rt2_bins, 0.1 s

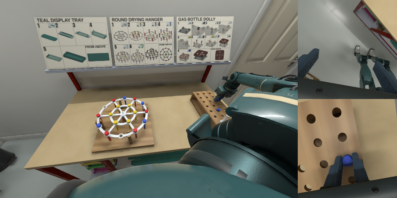R 222 -787 925, 18 -11 -98, -51 -86 0, 20. L 406 398 1162, 0 0 -100, 0 -100 0, 110. Base. Head -37 42. Camera 96 -51 1415, 59 -45 -67, -61 -79 0

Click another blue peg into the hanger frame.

0 128 128 138 128 128 128 254 128 128 128 128 128 128 0 128 128 128 128 128
